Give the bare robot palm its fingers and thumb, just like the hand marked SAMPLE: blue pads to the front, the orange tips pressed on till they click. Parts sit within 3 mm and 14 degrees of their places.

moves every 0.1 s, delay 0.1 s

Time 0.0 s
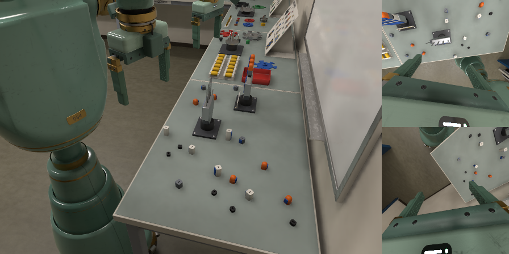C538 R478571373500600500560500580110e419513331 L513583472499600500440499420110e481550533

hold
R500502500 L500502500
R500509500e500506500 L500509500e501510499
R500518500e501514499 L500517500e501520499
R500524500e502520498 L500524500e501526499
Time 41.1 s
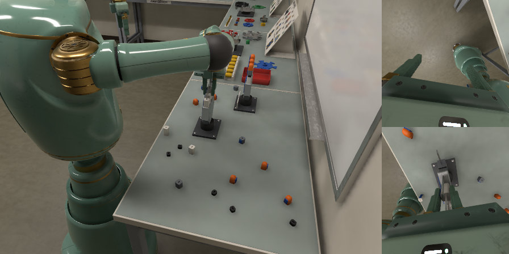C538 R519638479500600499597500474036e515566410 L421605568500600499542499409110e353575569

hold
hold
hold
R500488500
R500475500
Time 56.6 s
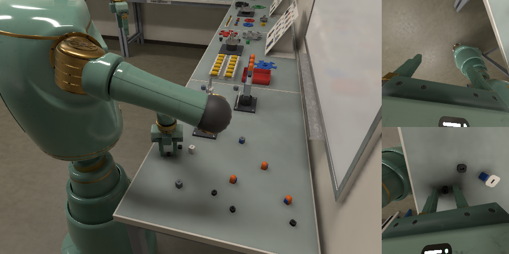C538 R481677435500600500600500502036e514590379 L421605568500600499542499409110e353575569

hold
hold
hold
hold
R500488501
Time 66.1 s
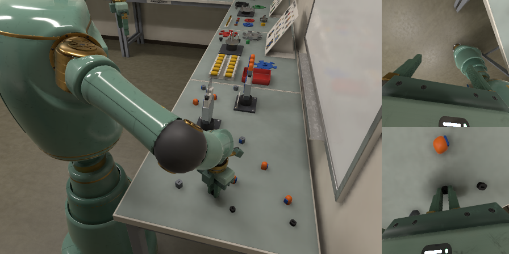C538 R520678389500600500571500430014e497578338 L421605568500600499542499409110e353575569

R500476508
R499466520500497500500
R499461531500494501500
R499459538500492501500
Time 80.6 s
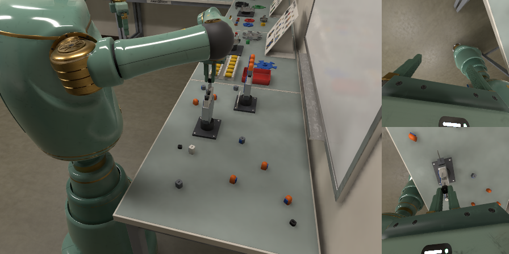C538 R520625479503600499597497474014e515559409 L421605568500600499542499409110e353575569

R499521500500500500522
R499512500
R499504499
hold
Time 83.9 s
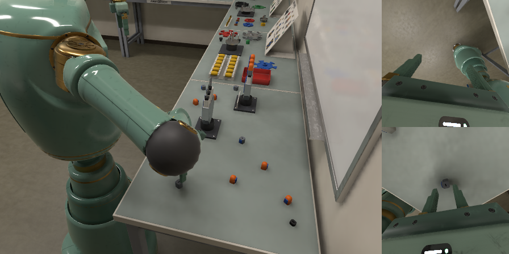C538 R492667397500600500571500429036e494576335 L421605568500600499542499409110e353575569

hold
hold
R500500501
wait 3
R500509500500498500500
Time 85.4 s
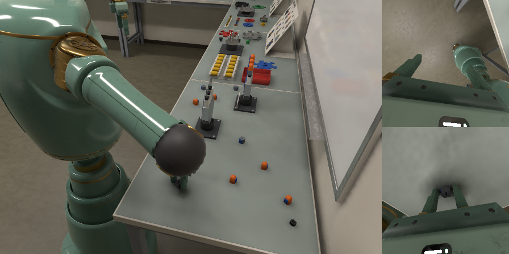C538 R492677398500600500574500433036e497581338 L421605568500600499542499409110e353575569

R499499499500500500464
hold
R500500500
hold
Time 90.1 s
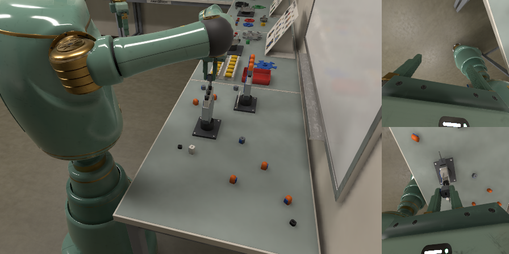C538 R519621480500600499597499474021e515556409 L421605568500600499542499409110e353574569

R500517500
R500515500501499500515
R500510500
hold
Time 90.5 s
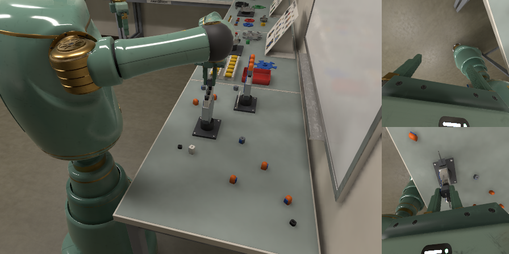C538 R520628480500600500597500475036e515560409 L421605568500600499542499409110e353575569

hold
hold
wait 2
R499488500
R500477499
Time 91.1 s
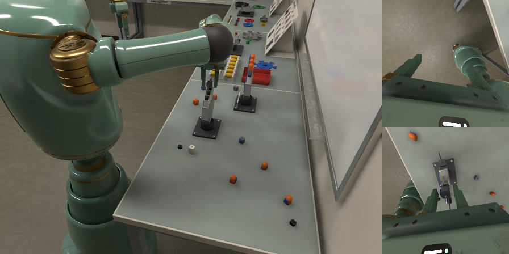C538 R520628480500600500597500475036e515559409 L421605568500600499542499409110e353575569

R506472493
R513476485499499500500
R523488474499495500500
R531501465500492500500
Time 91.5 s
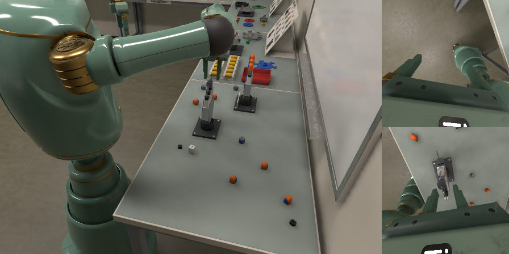C538 R523617476500600500597500477036e516553403 L421605568500600499542499409110e353575569

R534511461500490500500
R534517461500489500500
R533522462500488500500
R532523463500488500500
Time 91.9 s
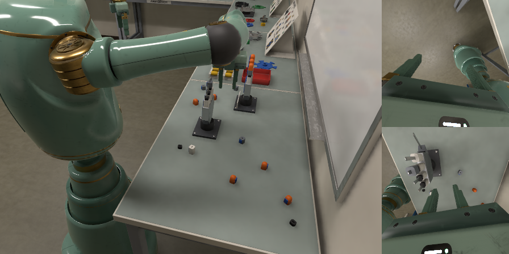C538 R538623459500600500600500492036e517556390 L421605568500600499542499409110e353575569

R531523462500489500500
R529523460499489500500
R527522458499488500500
R525521457500488499500
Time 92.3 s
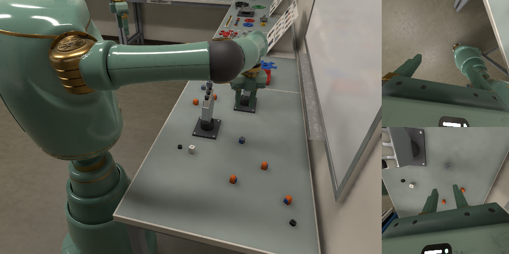C538 R551633443500600500600500509036e517561381 L421605568500600499542499409110e353575569

R523521456500489499500
R521520455500489500500
R520519454500488500500
R519519453500488500500
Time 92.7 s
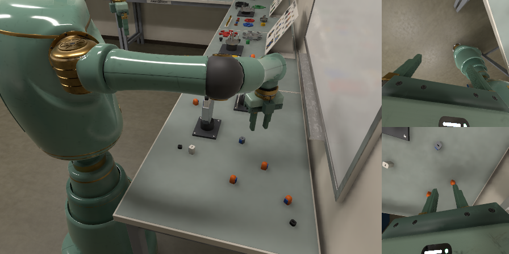C538 R561642424500600500596500527036e516565371 L421605568500600499542499409110e353575569

R518519452500489500500
R518519452500489499500
R518521453500488499500
R518523455500488500500
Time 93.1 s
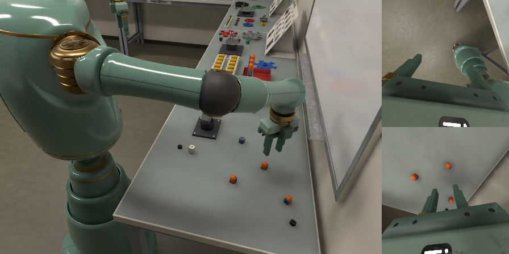C538 R569650403500600500590500543036e513570364 L421605568500600499542499409110e353575569

R519525457499490500500
R518526459499492500500
R515524468500494499500
R511519479500497499500
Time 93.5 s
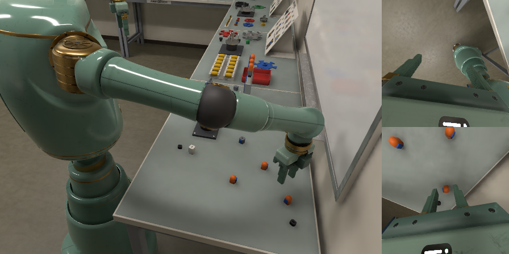C538 R576661385499600500583501555036e513579366 L421605568500600499542499409110e353575569

R506510490
hold
hold
hold
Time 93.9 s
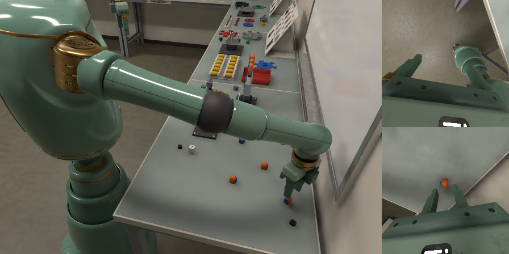C538 R578665381500600500583500556036e513581369 L421605568500600499542499409110e353575569

hold
R499509500500501500500
R498519500
R498522501500501500500
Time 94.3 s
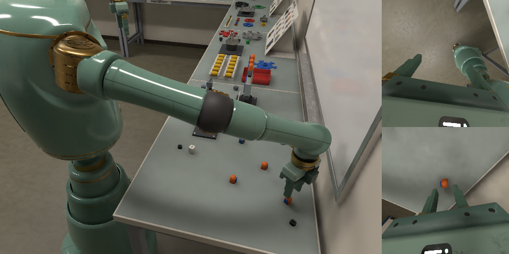C538 R578668381500600500583500556036e513584371 L421605568500600499542499409110e353575569

R499519501
R499515500500501500500
R499511500e500509506
R500505500e500504502
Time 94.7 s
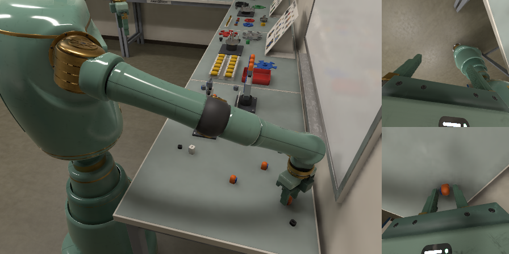C538 R578675381500600500584500554036e513590375 L421605568500600499542499409110e353575569

hold
hold
R499500500500500500464
hold
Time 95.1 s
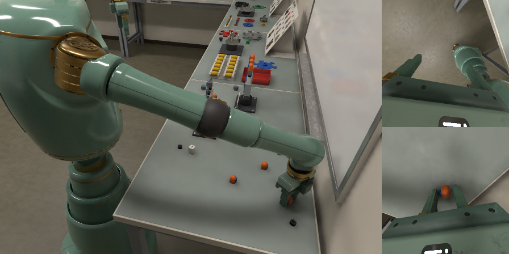C538 R578676381500600500584500554036e513590375 L421605568500600499542499409110e353575569

hold
hold
hold
hold
hold
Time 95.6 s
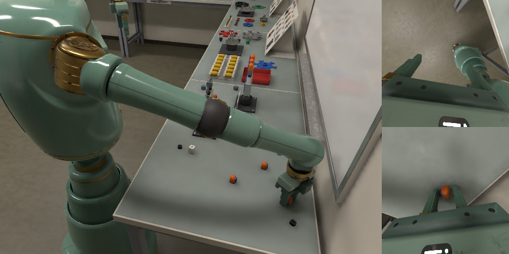C538 R578676381500600500584500554021e513590375 L421605568500600499542499409110e353575569

hold
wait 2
R499489503
R496478508
R488470518500503500500
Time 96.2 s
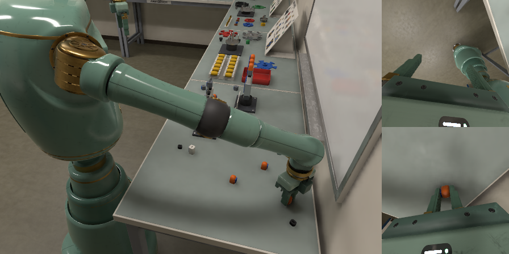C538 R578673383500600500584500554021e513586371 L421605568500600499542499409110e353575569

R480467530500506500500
R477465537500509500500
R475466540500511501500
R475468541500512501500
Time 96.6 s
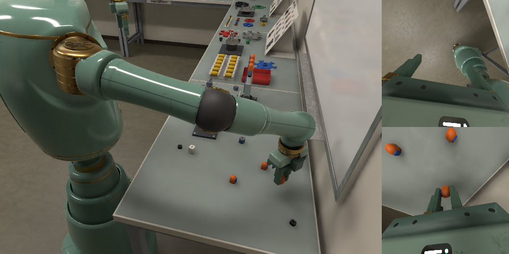C538 R570660395501600499589500546021e513573363 L421605568500600499542499409110e353575569

R475469542501512501500
R474469542501512500500
R474469543500512500500
R475469543500512501500
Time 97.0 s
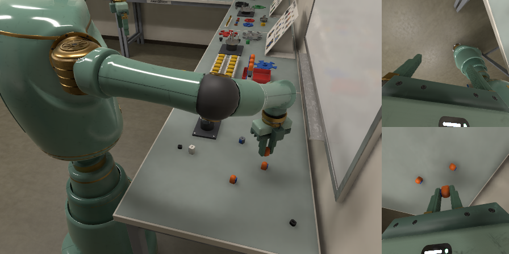C538 R559647413501600500595499530021e514566364 L421605568499600499542499409110e353575569

R475470543500512501500
R474471543500512501500
R474471543500512500500
R474472543500512500500
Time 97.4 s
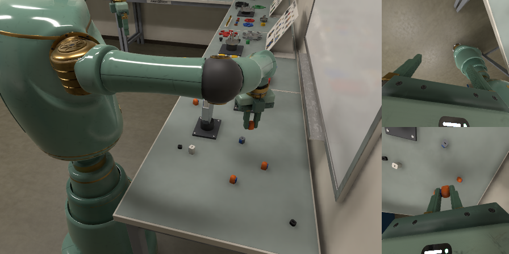C538 R548634431500600499599500512021e516560372 L421605568499600499542499409110e353575569

R474473544500512500500
R474474544500512501500
R474475544500511501500
R473477544500511500500
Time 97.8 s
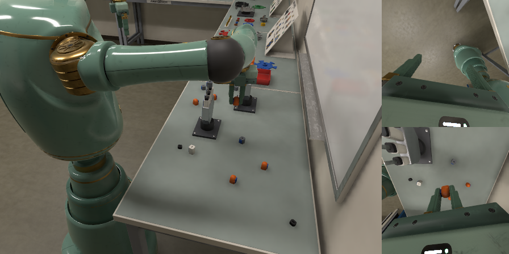C538 R537623450500600499600500494021e517555385 L421605568499600499542499409110e353575569

R472479545501511500500
R472481546501511500500
R473485545500509500500
R478491538500505500500
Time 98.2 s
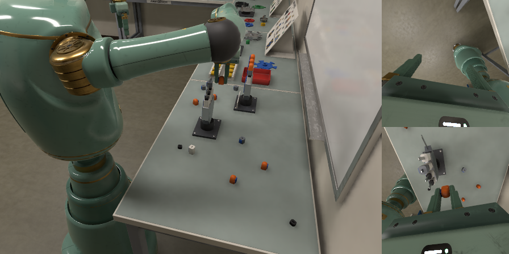C538 R525614470500600499598500478021e516551402 L421605568499600499542499409110e353575569

R484495527501503500500
R491498514501501500500
hold
hold
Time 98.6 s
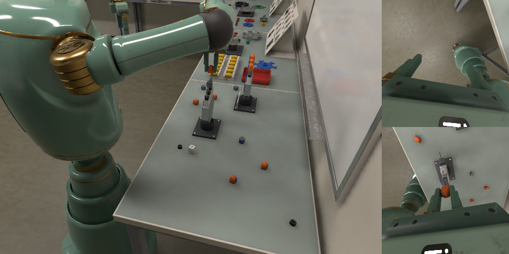C538 R520612480500600499597500474021e514551409 L421605568500600499542499409110e353575569

hold
hold
hold
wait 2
R500506499
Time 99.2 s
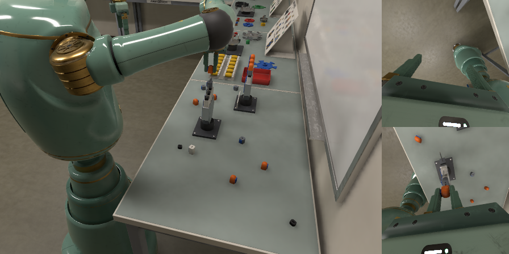C538 R520612480500600499597500475021e514551409 L421605568500600499542499409110e353575569

R500512499500501500500
R499515499
R499513500
R499511500
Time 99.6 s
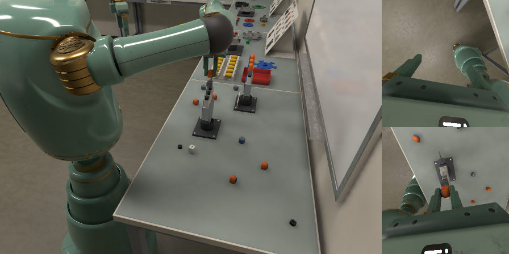C538 R520618480500600499596500474021e515555409 L421605568500600499542499409110e353575569

R500508500
R500505500
hold
hold
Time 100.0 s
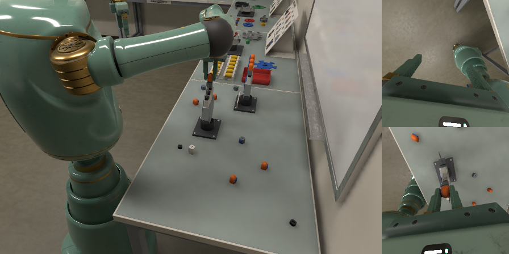C538 R520621480500600499596500474021e515556409 L421605568500600499542499409110e353575569

hold
hold
hold
R499499499
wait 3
R500502500
R499505500
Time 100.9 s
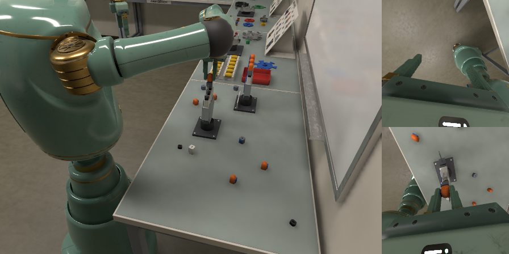C538 R519620480500600499596500474021e515556409 L421605568500600499542499409110e353575569

R499506499
R499505499
R499504499
hold
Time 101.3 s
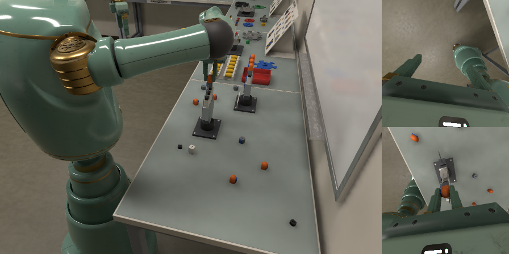C538 R520622480501600499596499474021e515557409 L421605568500600499542499409110e353575569

hold
R499502499
R499500499
R499499499
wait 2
R499498499499500500515
hold
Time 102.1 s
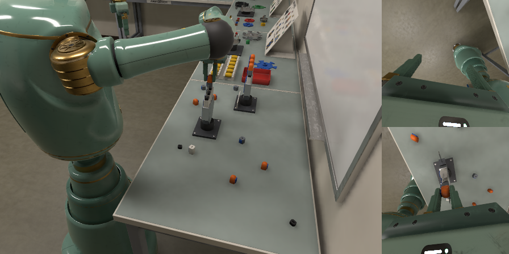C538 R520622480501600499596499474030e515557409 L421605568500600499542499409110e353575569

hold
R500500500
R500494500
R500483499
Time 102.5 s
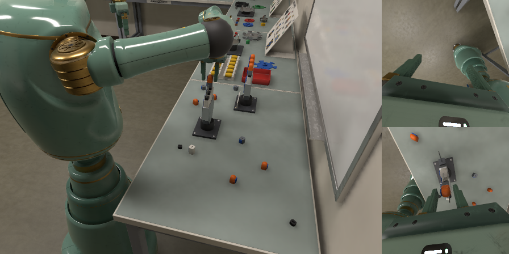C538 R519621480500600498596499474036e515556409 L421605568500600499542499409110e353575569

R505476493
R513478482500498500500
R522489470500496500500
R529502461500493500500
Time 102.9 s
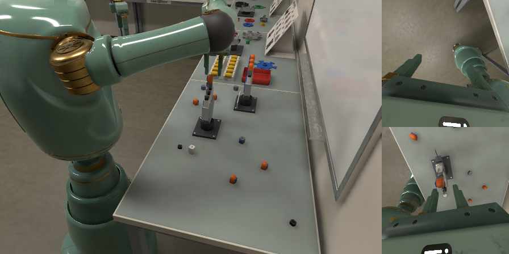C538 R525613473501600499597499476036e515551402 L421605568500600499542499409110e353575569

R531512457500491500500
R531517456500489500500
R530519457500489499500
R530521457500489499500
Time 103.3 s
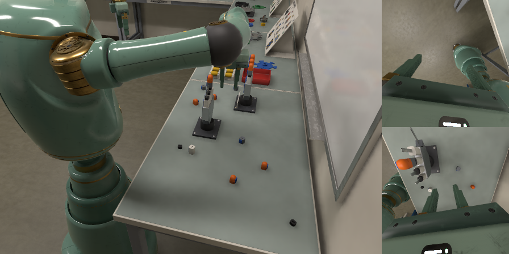C538 R538619454501600500600499491036e517554386 L421605568500600499542499409110e353575569

R528522457499489499500
R527522456499489499500
R525521455500489499500
R523520453500489499500
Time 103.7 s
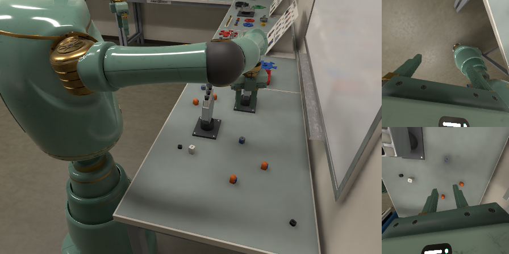C538 R550629436502600500600498508036e516558374 L421605568500600499542499409110e353575569

R522520452500489499500
R521520452500489499500
R519519451500489500500
R517518450500489500500
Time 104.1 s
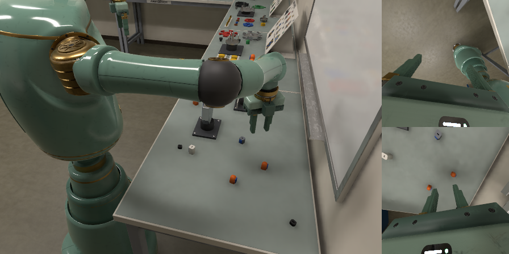C538 R559638415503600500597497525036e513563362 L421605568500600499542499409110e353575569

R516518450500489499500
R515518449500489499500
R515520450500489499500
R516522451500489499500
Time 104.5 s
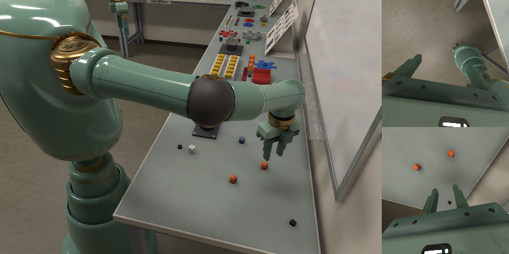C538 R566646393503600502591496540036e509567353 L421605568500600499542499409110e353575569

R516525452500489499500
R516527454500489499500
R516530456500489499500
R516533459500491499500
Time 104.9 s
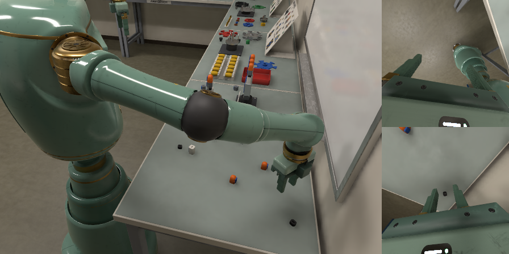C538 R573658373504600503584495555036e508574352 L421605568500600499542499409110e353575569

R514532466500494500500
R511527475500497500500
R507517486
R503507495
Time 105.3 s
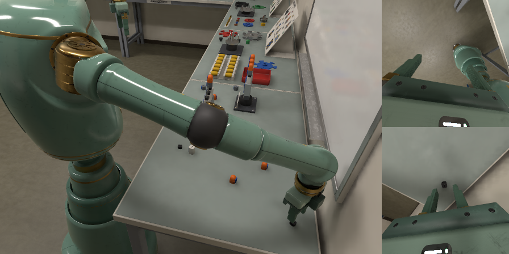C538 R577669362503600503580495560036e510584359 L421605568500600499542499409110e353575569

R501501499
hold
hold
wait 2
R499506501500498500500
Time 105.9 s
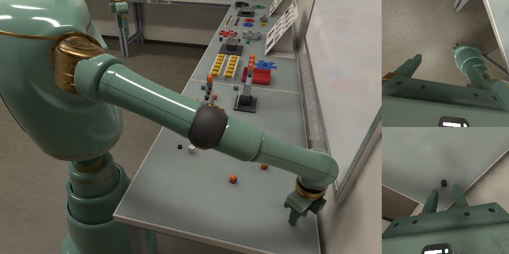C538 R578669361504600503580495559036e510584360 L421605568500600499542499409110e353575569

R498512502500497500500
R498514502500497500500
R498512501
R499510501
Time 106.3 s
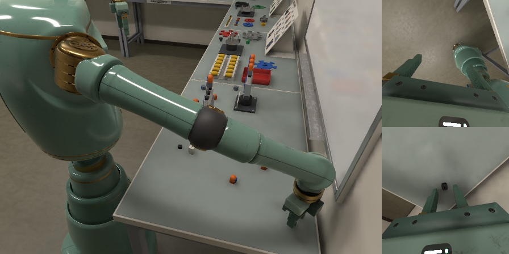C538 R577674362504600503578495562036e510588362 L421605568500600499542499409110e353575569

R500507500
hold
hold
hold
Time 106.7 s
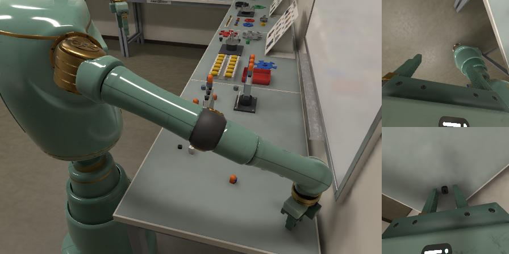C538 R577677362504600503578495562036e510590364 L421605568500600499542499409110e353575569

R499500499500500499464
hold
R500499500500500500500
hold
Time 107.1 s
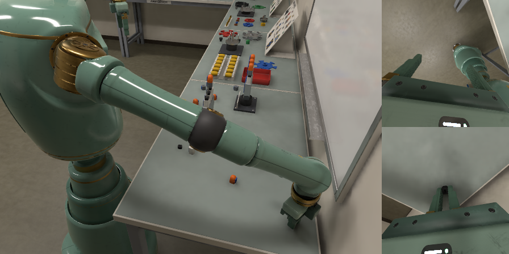C538 R577677362504600503578495562014e510590363 L421605568500600499542499409110e353575569

hold
hold
hold
R499491502
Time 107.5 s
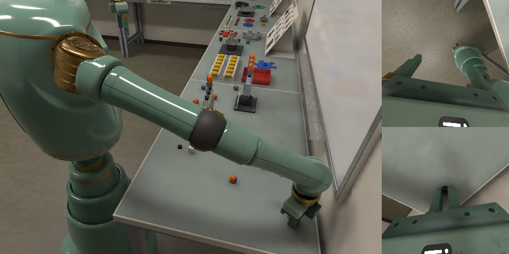C538 R577676362504600503578495562014e510590364 L421605568500600499542499409110e353575569

R496480508
R490472520500502500500
R484469532500505500500
R481469540500507501500e496471484
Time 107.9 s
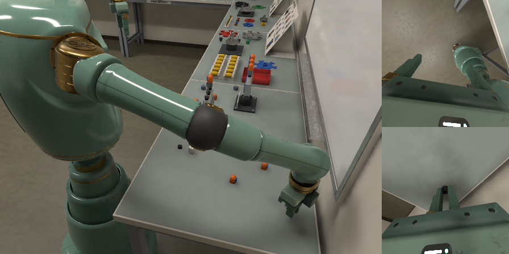C538 R573666370505600502580494560014e508579354 L421605568500600499542499409110e353575569

R480470543500509501500e499474492
R479471544500511501500
R479471544500512501500
R480471545500512502500
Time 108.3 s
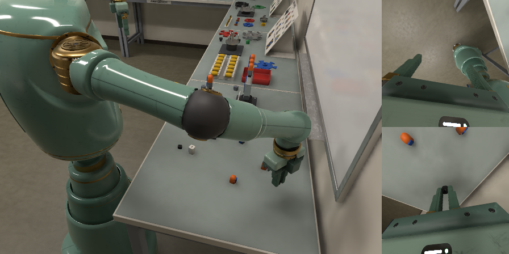C538 R565654389505600501588495547014e508569351 L421605568499600499542499409110e353575569

R480472545500511502500
R479472546500511501500
R479473545500511501500
R479473545500511501500
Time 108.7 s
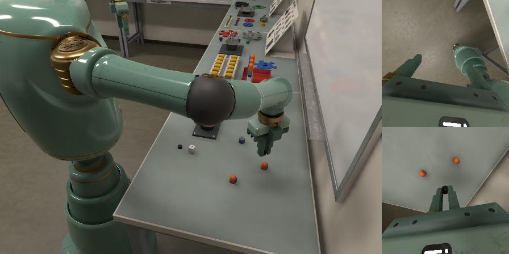C538 R556642408504600500595496532014e510564356 L421605568500600499542499409110e353575569

R480473545500511501500
R480474545500511501500
R479474545500511501500
R479474545500511501500e508484530
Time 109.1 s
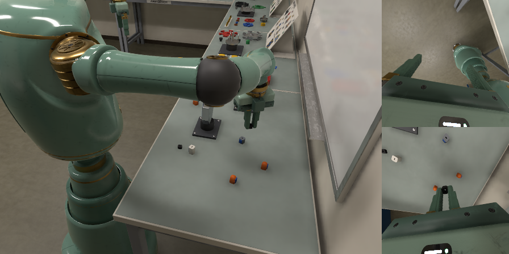C538 R547631427503600499599497516014e514559366 L421605568499600499542499409110e353575569

R479475545500511501500
R479476545500511501500
R479477546500511501500
R479477547501511500500
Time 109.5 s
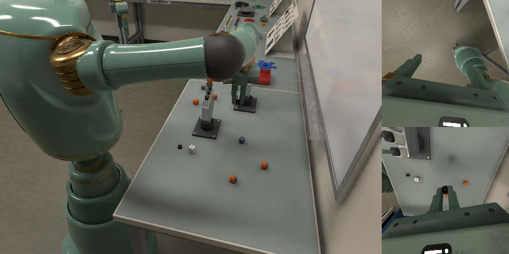C538 R539620447501600499600499499014e516553380 L421605568499600499542499409110e353575569

R479479547501511500500
R478481547500511501500
R478483549500511501500
R478487549501510500500
